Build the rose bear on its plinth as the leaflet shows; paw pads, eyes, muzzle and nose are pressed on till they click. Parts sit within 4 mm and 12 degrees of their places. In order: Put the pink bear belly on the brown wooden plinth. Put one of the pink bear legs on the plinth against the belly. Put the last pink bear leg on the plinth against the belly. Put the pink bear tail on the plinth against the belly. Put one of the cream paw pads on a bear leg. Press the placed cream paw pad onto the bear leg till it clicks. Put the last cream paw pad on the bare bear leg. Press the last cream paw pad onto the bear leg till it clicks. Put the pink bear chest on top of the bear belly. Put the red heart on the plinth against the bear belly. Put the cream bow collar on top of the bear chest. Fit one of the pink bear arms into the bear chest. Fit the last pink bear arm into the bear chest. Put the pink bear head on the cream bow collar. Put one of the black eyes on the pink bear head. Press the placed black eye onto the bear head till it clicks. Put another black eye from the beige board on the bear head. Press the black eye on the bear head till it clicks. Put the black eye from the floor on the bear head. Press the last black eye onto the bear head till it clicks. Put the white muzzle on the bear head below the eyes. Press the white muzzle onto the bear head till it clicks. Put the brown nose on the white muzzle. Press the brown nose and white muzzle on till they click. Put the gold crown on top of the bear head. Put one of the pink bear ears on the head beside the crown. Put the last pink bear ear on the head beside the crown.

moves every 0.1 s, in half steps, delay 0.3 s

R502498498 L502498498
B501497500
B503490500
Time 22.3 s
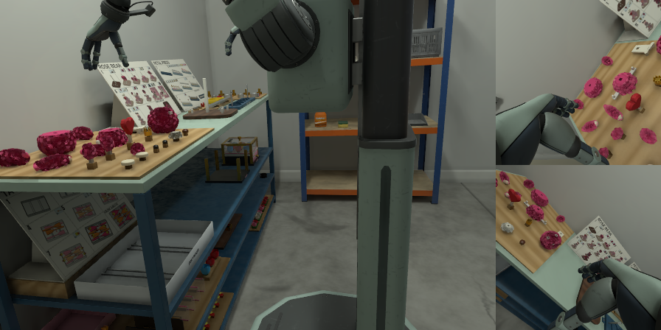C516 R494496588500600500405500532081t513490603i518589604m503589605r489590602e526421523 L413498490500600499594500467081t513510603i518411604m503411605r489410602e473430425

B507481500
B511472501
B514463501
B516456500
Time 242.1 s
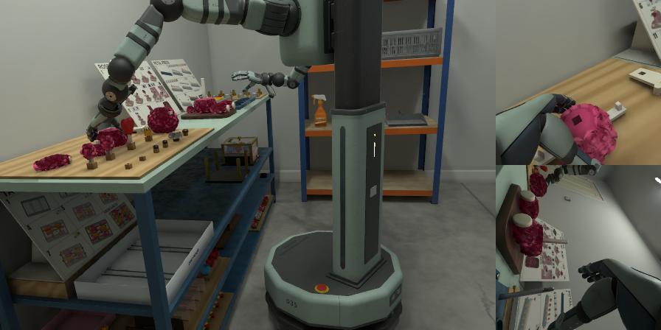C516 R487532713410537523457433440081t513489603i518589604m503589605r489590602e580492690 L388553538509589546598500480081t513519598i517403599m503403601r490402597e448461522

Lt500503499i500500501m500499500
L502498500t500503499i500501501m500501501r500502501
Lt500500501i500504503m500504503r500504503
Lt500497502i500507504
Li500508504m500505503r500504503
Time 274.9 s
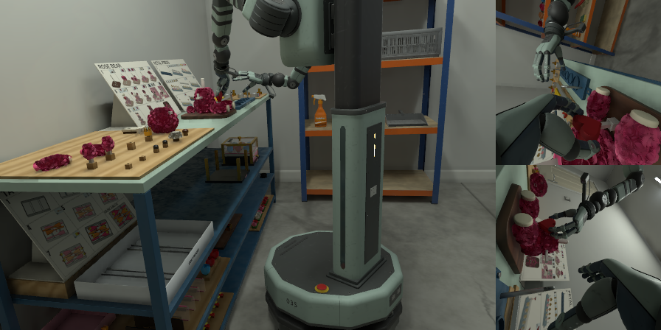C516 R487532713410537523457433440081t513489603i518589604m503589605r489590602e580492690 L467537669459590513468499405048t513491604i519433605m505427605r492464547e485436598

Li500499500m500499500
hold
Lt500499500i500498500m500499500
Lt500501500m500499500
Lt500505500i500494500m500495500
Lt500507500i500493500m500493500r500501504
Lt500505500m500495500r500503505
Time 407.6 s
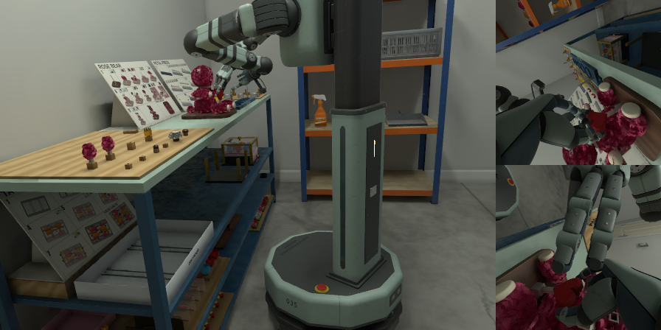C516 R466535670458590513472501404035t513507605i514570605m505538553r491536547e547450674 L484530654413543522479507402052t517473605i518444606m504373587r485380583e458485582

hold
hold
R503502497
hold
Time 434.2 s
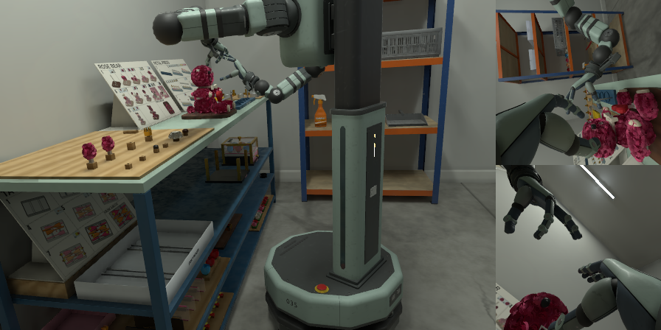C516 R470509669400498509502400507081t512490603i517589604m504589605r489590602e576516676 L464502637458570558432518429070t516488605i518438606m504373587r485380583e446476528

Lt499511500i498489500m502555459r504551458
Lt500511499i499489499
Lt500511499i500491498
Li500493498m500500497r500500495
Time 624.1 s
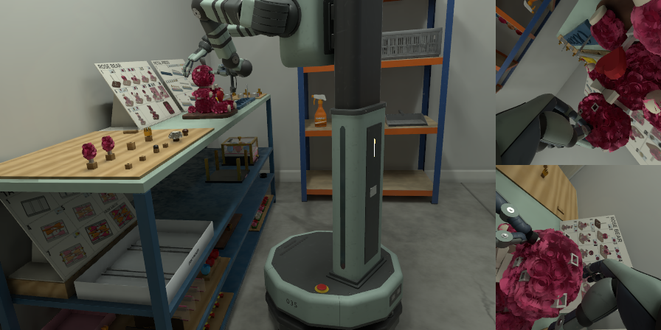C516 R440515685488598517417499444081t512489603i518589604m504589605r489590602e528470656 L461513665405498532468499405000t513466603i514454604m505463554r492464548e467454593

L491500498500506500500t500512501m500502504r500501504
L491500498500506498500t500508500m500501503r500501503
L493498497500506500500t500502500m500500501
Lt500499500
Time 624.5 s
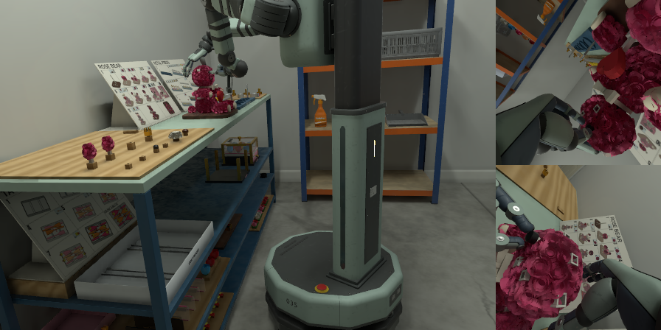C516 R440515686488598517417499444081t512489603i518589604m504589605r489590602e528470656 L461513665409498542458499409006t513473604i513447605m505463559r492465553e475447596

L500498500500502500500
hold
hold
Lt500499500
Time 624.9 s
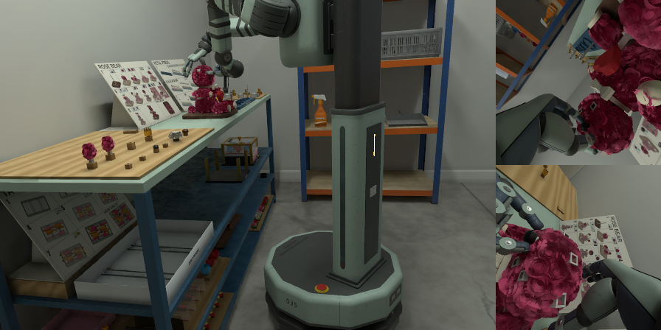C516 R440515686488598517417499444081t512489603i518589604m504589605r489590602e528469656 L459513665411498545455499411013t513479604i513444605m505464562r492466556e478445598

hold
Lt500499500
hold
Lt500499500
L499500496
hold
Lt500499500
Li499501501
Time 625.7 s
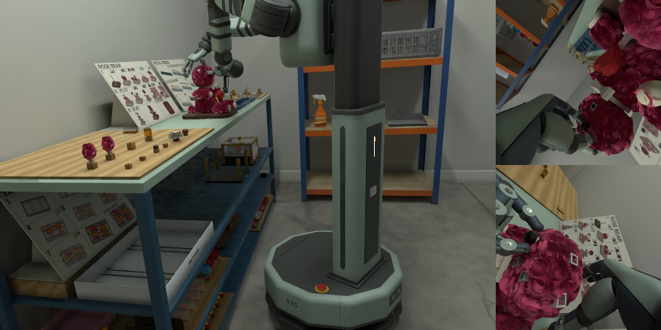C516 R440515685488598517417499444081t512489603i518589604m504589605r489590602e528469656 L459514665411499546454499411012t512478605i513444605m505464562r492466556e478445598

hold
Lt501499500
hold
L500498500i500502499
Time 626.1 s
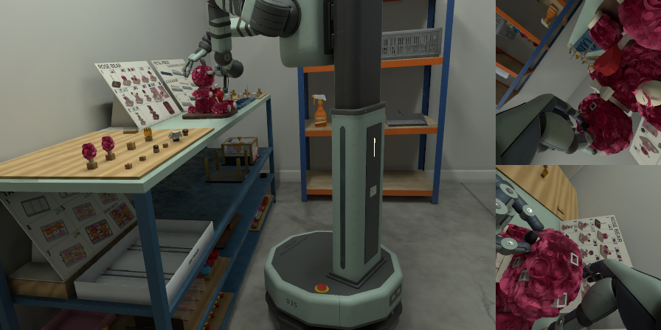C516 R440515686488598517417499444081t512489603i518589604m504589605r489590602e528469656 L458514665411499546454499411011t512477605i512443606m505464562r492466556e478444598

Li501507499
Li501509499
Li501507500
Li501506500
Lt500494499i501505498r500500499
Lt501490498i502509497m500500498r500500497
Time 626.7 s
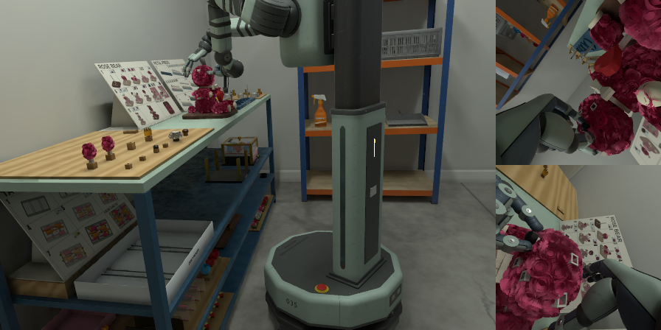C516 R440515685488598517417499444081t512489603i518589604m504589605r489590602e528470656 L459514665411499546454499411009t513477605i513448606m505464562r492466556e478444598

Lt501490497m500500497
Lt501491498
Lm500500497r500500498
Lm500500497r500500498
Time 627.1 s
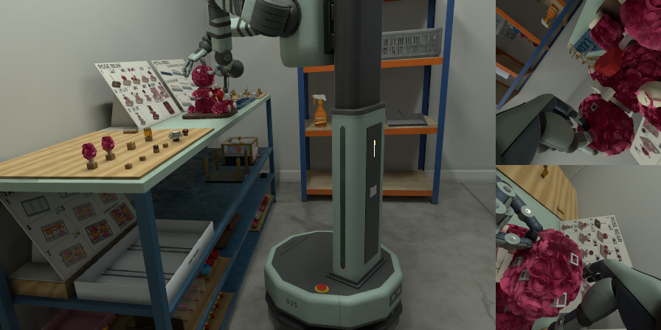C516 R440515685488598517417499444081t512489603i518589604m504589605r489590602e528470656 L459514665411498546454499411006t513475605i514451605m505464561r492466554e478444598

Lr500500498
hold
Lt502492498i501508497m500500498r500499498
hold
hold
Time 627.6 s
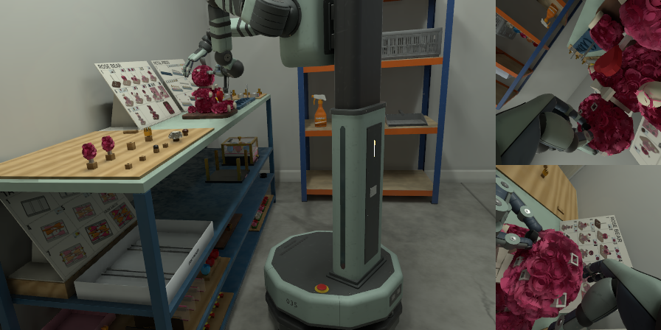C516 R440515685488598517417499444081t512489603i518589604m504589605r489590602e528470656 L459514665411498546454499411005t512474604i514450606m506464557r492466551e478445598

Lm500499498r500499498
hold
hold
hold
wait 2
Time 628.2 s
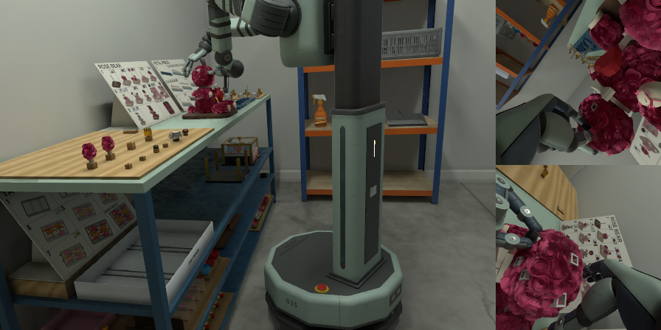C516 R440515685488598517417499444081t512489603i518589604m504589605r489590602e528470656 L459514665411498546455499411005t512474604i514451605m506462554r492464548e478445598

Lt503491498i500508498m500500499r500499499
hold
hold
hold
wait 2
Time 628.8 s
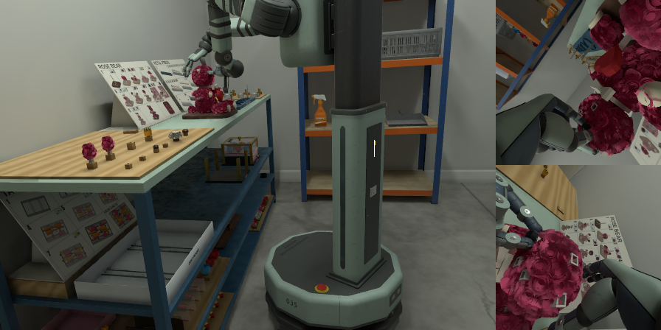C516 R440515685488598517417499444081t512489603i518589604m504589605r489590602e528470656 L459513665411498545455499411005t513474604i513450606m506462553r492463547e478445598

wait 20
Lt504491497
hold
hold
hold
hold
hold
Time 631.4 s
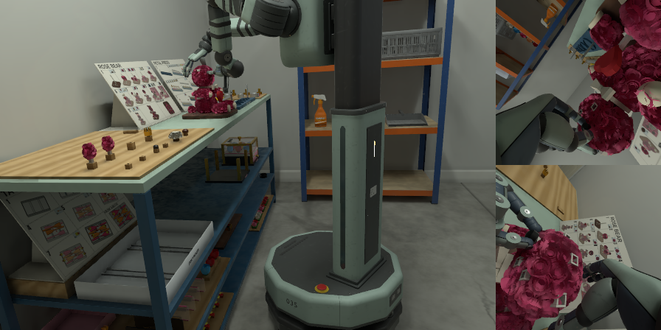C516 R440515685488598517417499444081t512489603i518589604m504589605r489590602e528470656 L459513665411498545455499411005t513474604i513450606m506463553r492463547e478445598

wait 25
Lt503492498i501509497
hold
hold
hold
hold
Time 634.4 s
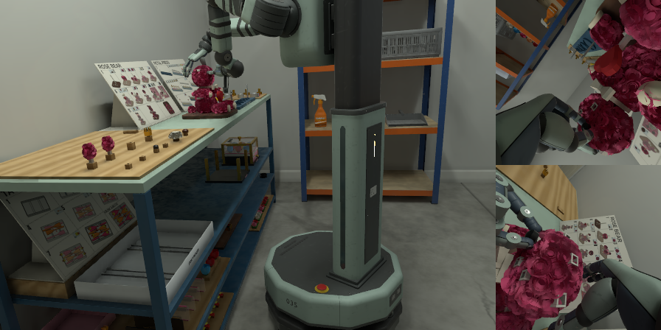C516 R440515685488598517417499444081t512489603i518589604m504589605r489590602e528470656 L459513665411498545455499411005t513474604i513450606m506463553r492463547e478445598

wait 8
L500500498
hold
L502500498
hold
L503500497
hold
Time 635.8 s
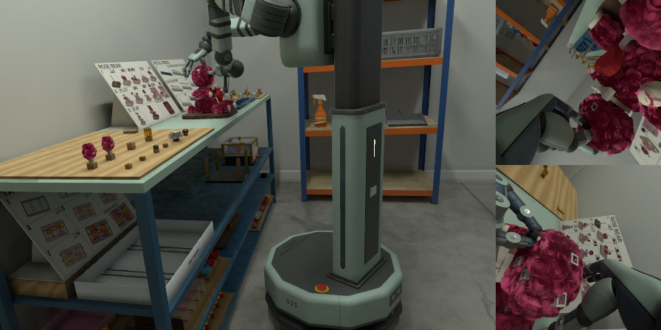C516 R440515686488598517417499444081t512489603i518589604m504589605r489590602e528470656 L459513665411498545455499411005t513474604i513451606m506463553r492463547e478444598

hold
hold
hold
hold
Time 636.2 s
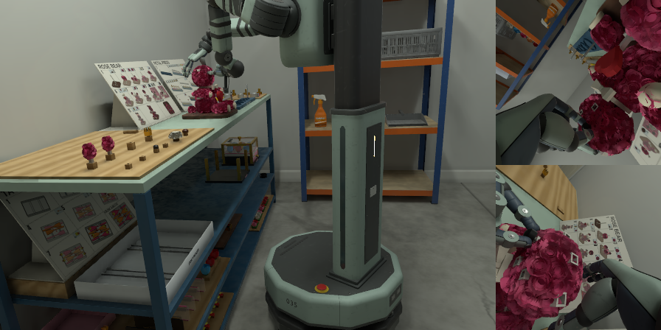C516 R440515686488598517417499444081t512489603i518589604m504589605r489590602e528470656 L459514665411498546455499411004t514473604i513451606m506463553r492463547e478444598

hold
Lt500493498
hold
hold
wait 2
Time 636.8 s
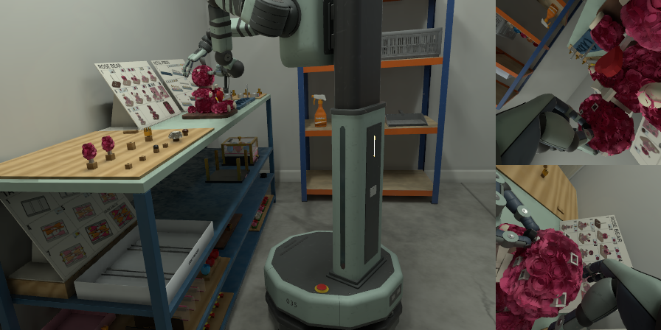C516 R440515686488598517417499444081t512489603i518589604m504589605r489590602e528469656 L459514665411498546454499411004t515473604i513451606m506463553r492463547e479444598

hold
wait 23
Lt500493498i502510496
hold
hold
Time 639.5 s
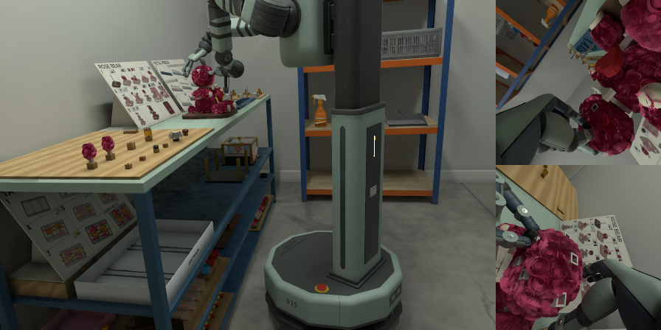C516 R440515686488598517417499444081t512489603i518589604m504589605r489590602e528469656 L459514665411498546454499411004t514473604i513451606m506463553r492463547e479444598

hold
hold
hold
hold
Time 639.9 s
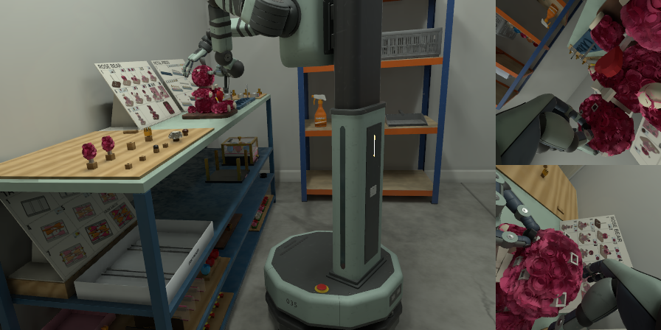C516 R440515686488598517417499444081t512489603i518589604m504589605r489590602e528469656 L459514665411498546454499411004t513474604i514451605m506462553r492463547e479444598

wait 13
Li501509497
hold
hold
hold
hold
hold
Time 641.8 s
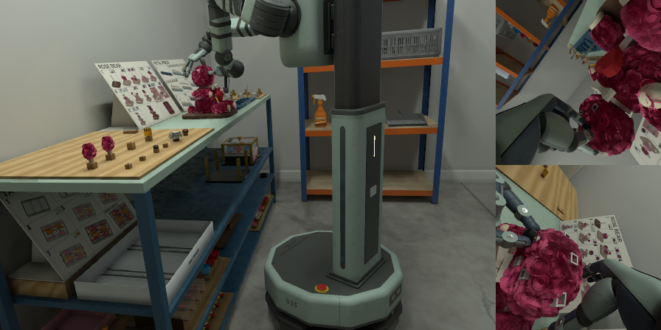C516 R440515686488598517417499444081t512489603i518589604m504589605r489590602e528469656 L459514665411498546454499411004t513473604i513451605m506462553r492463547e479444598

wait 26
L503498497
L505500497
L505500495
L505498497
L505498497
L505498497
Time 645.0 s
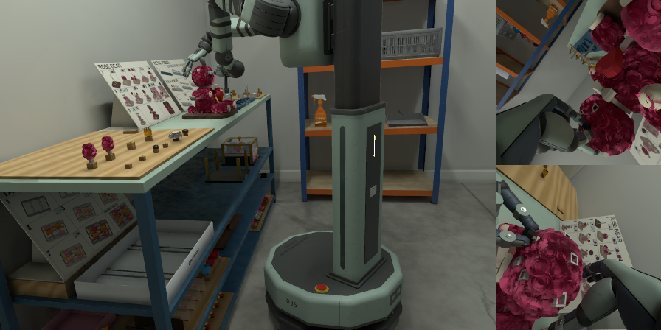C516 R440515686488598517417499444081t512489603i518589604m504589605r489590602e528469656 L460514665411498546454499411004t513474604i513451605m506462553r492463547e479444598

L505498497
L505498497
hold
L504498499
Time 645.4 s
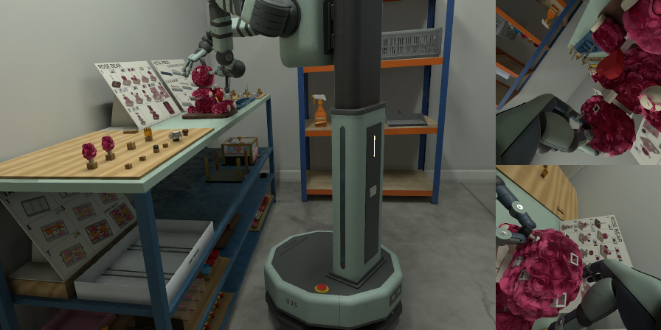C516 R440515686488598517417499444081t512489603i518589604m504589605r489590602e528469656 L460514665411499546454499411004t513474604i513451605m506462553r492463547e479444598

hold
L502500498
hold
hold
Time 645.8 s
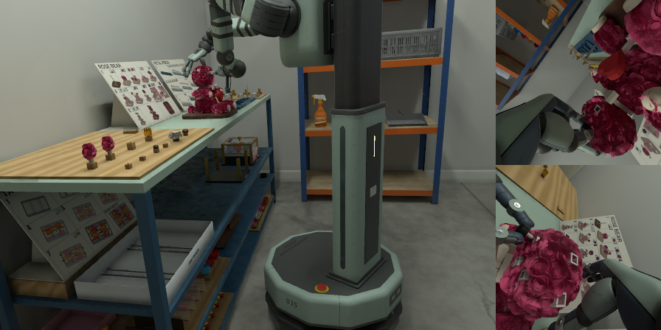C516 R440515686488598517417499444081t512489603i518589604m504589605r489590602e528469656 L461514665411498546454499411004t513474604i513451605m506462553r492463547e479444598

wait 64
Lt501492498i501508498
hold
hold
hold
hold
hold
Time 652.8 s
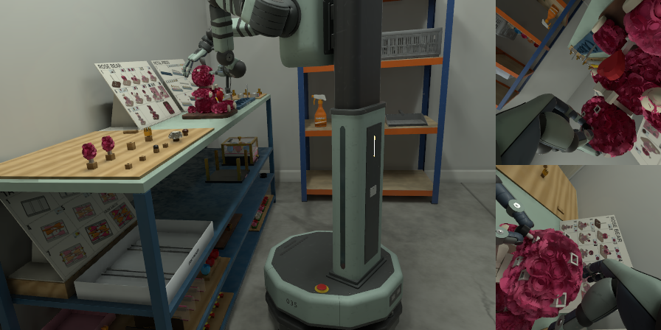C516 R440515686488598517417499444081t512489603i518589604m504589605r489590602e528469656 L461514665411498546454499411004t513474604i513451606m506463553r492463547e479444599

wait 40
Lt500492498i502509497
hold
hold
hold
hold
hold
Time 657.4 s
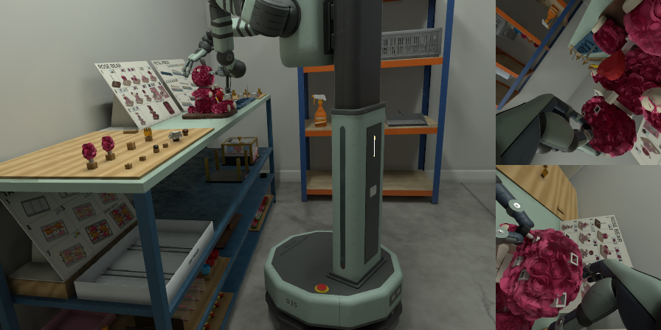C516 R440515686488598517417499444081t512489603i518589604m504589605r489590602e528469656 L461514665411498546454499411004t513474604i514451606m506463553r492463547e479444599

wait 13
Lt502492498
hold
hold
hold
hold
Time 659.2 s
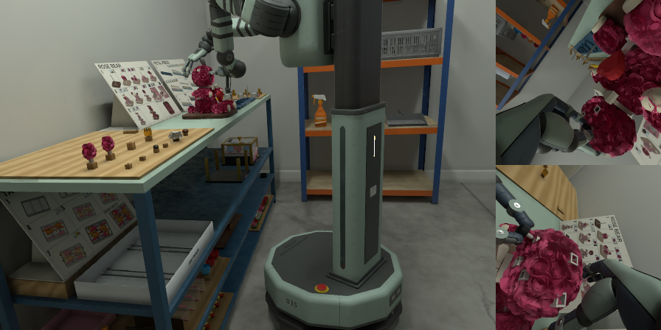C516 R440515686488598517417499444081t512489603i518589604m504589605r489590602e528469656 L461514665411498546454499411004t513474604i514451606m506463553r492463547e479444599

hold
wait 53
L502496500500498500500
L502494500500494498500
hold
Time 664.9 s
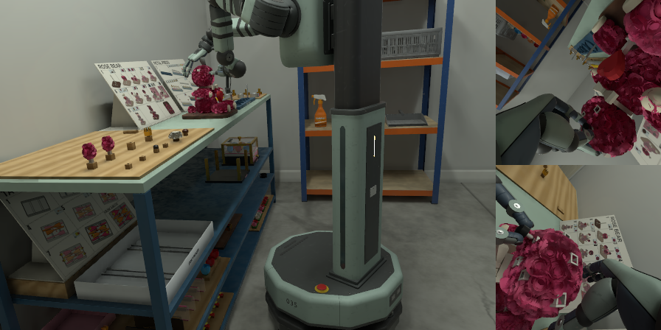C516 R440515686488598517417499444081t512489603i518589604m504589605r489590602e528469656 L461514665411498546454499411004t514474604i514451606m506463553r492463547e479444599

hold
L500498500
hold
L498498500
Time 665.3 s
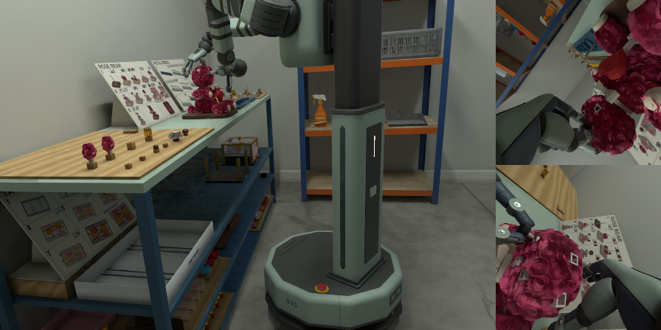C516 R440515685488598517417499444081t512489603i518589604m504589605r489590602e528469656 L461513665410500543457500410004t514474604i514451606m506463553r492463547e475445596

hold
L498500498
L498500500
hold
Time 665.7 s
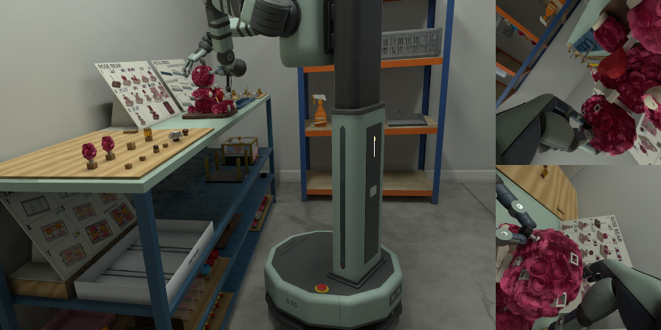C516 R440515686488598517417499444081t512489603i518589604m504589605r489590602e528469656 L460513665410499543457499410004t514474604i514451606m506463553r492463547e475445596

L500498500
L498498498
L498500498
hold
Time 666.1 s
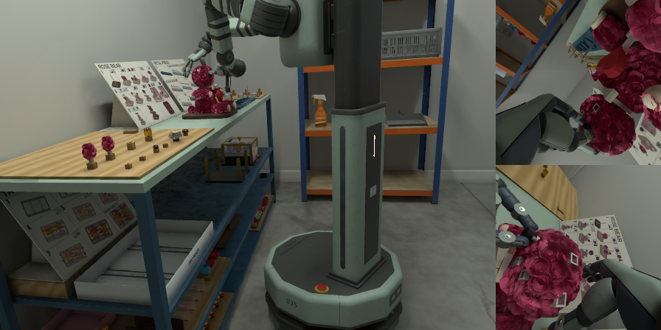C516 R440515686488598517417499444081t512489603i518589604m504589605r489590602e528469656 L460513665410499543457499410004t514474604i514451606m506463553r492463547e475446596

L500498498
hold
L500498498
hold
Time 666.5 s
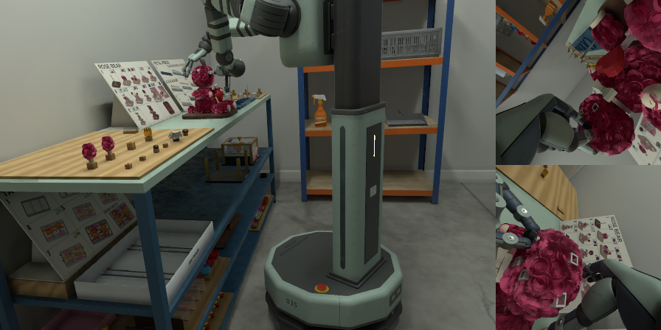C516 R440515686488598517417499444081t512489603i518589604m504589605r489590602e528469656 L459513666410499543457499410004t514474604i514451606m506463553r492463547e475446596

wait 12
Lt502492498i500508497
hold
hold
hold
hold
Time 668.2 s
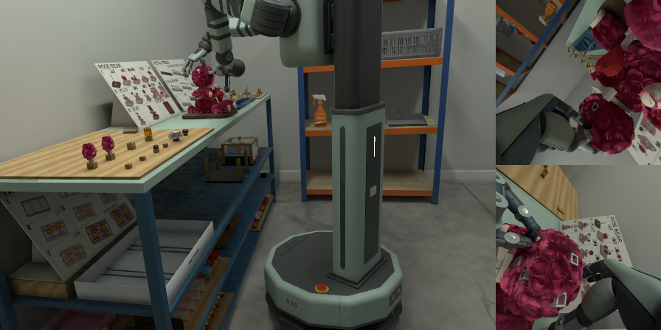C516 R440515686488598517417499444081t512489603i518589604m504589605r489590602e528469656 L459513666410499543457499410004t514474604i513451606m506463553r492463547e475446596

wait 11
Lt500492498
hold
hold
hold
hold
